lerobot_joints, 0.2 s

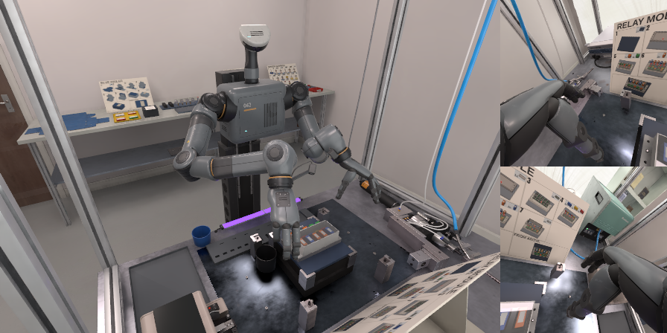R joints 47 44 -36 94 28 -92 67, 684 -251 214, 1 1 -100, 87 -49 0, 78, tips 17 -1 124, 28 94 125, 6 94 125, -13 40 67. L joints 37 7 -32 96 -12 -108 89, 624 75 196, 20 -16 -97, -63 -78 0, 96, tips 17 13 122, 29 -104 124, 6 -106 125, -18 -106 121. Torso joints 673. Base. Camera 1073 -561 692, -78 41 -47, 48 88 -3
{"right_j1.pos": 46.5, "right_j2.pos": 44.0, "right_j3.pos": -35.6, "right_j4.pos": 94.1, "right_j5.pos": 28.1, "right_j6.pos": -91.7, "right_j7.pos": 67.0, "right_grip.pos": 82, "right_thumb_x.pos": 16.7, "right_thumb_y.pos": -1.0, "right_thumb_z.pos": 123.8, "right_index_x.pos": 27.8, "right_index_y.pos": 93.6, "right_index_z.pos": 124.7, "right_middle_x.pos": 5.6, "right_middle_y.pos": 94.4, "right_middle_z.pos": 124.6, "right_ring_x.pos": -13.1, "right_ring_y.pos": 40.2, "right_ring_z.pos": 66.6, "left_j1.pos": 37.4, "left_j2.pos": 6.9, "left_j3.pos": -31.6, "left_j4.pos": 95.8, "left_j5.pos": -11.6, "left_j6.pos": -107.7, "left_j7.pos": 89.1, "left_grip.pos": 100, "left_thumb_x.pos": 16.7, "left_thumb_y.pos": 12.7, "left_thumb_z.pos": 121.8, "left_index_x.pos": 28.9, "left_index_y.pos": -104.5, "left_index_z.pos": 124.0, "left_middle_x.pos": 5.6, "left_middle_y.pos": -106.4, "left_middle_z.pos": 124.9, "left_ring_x.pos": -17.9, "left_ring_y.pos": -106.5, "left_ring_z.pos": 121.3, "t1.pos": 672.8, "forward.pos": 0.0, "left.pos": 0.0, "turn_left.pos": 0.0}

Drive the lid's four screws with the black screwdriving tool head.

{"right_j1.pos": 46.5, "right_j2.pos": 44.1, "right_j3.pos": -35.5, "right_j4.pos": 94.1, "right_j5.pos": 28.3, "right_j6.pos": -91.5, "right_j7.pos": 66.6, "right_grip.pos": 82, "right_thumb_x.pos": 16.9, "right_thumb_y.pos": -0.2, "right_thumb_z.pos": 123.8, "right_index_x.pos": 28.1, "right_index_y.pos": 93.7, "right_index_z.pos": 124.6, "right_middle_x.pos": 5.6, "right_middle_y.pos": 94.6, "right_middle_z.pos": 124.6, "right_ring_x.pos": -13.2, "right_ring_y.pos": 40.2, "right_ring_z.pos": 66.7, "left_j1.pos": 37.3, "left_j2.pos": 7.0, "left_j3.pos": -31.5, "left_j4.pos": 96.1, "left_j5.pos": -11.6, "left_j6.pos": -107.8, "left_j7.pos": 88.9, "left_grip.pos": 100, "left_thumb_x.pos": 16.8, "left_thumb_y.pos": 13.0, "left_thumb_z.pos": 122.3, "left_index_x.pos": 28.6, "left_index_y.pos": -105.9, "left_index_z.pos": 123.8, "left_middle_x.pos": 5.6, "left_middle_y.pos": -106.6, "left_middle_z.pos": 124.9, "left_ring_x.pos": -17.8, "left_ring_y.pos": -106.6, "left_ring_z.pos": 121.3, "t1.pos": 672.8, "forward.pos": -0.1, "left.pos": 0.0, "turn_left.pos": 5.7}
